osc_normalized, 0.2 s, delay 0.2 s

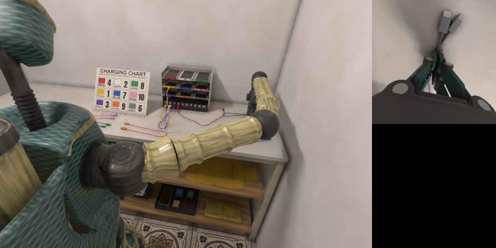R 828 -717 779, 0 0 -100, -100 0 0, 3. Base. Camera -329 -454 1392, 84 11 -54, 15 -99 3

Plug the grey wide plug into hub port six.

[0.001, -0.005, 0.000, 0.000, 0.000, 0.000, 1.00, 0.000, 0.000, 0.000]
